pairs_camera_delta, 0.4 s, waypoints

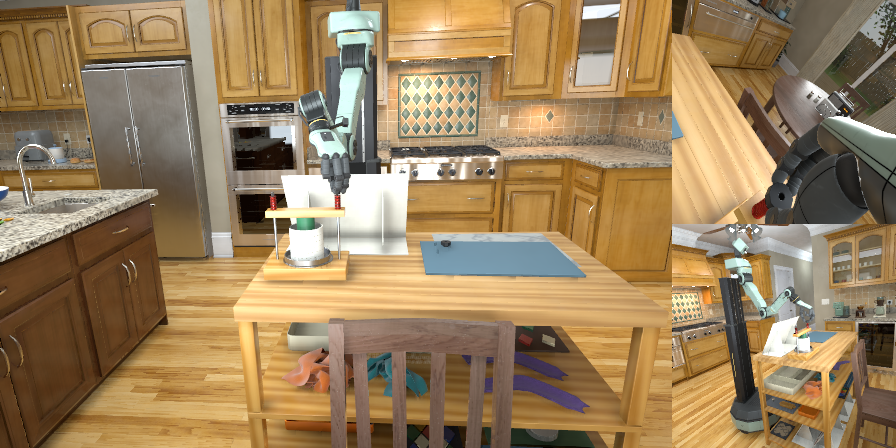R 2 -108 1258, 4 96 27, 34 24 -91, 24, tips 19 36 148, 31 79 150, 8 78 149, -14 48 74. Base. Camera 496, -3 -96 -27

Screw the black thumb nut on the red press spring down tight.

position x=+2 y=+0 z=+0 rotation rx=+1.1 ry=+36.4 rz=+10.5 grip=-15 thumb thumb_x=+2 thumb_y=+18 thumb_z=-5 index index_x=-1 index_y=-9 index_z=-3 middle middle_x=-1 middle_y=-11 middle_z=-4 ring ring_x=+0 ring_y=+1 ring_z=-5 | base forward=+0 left=+0 turn_left=+0.0
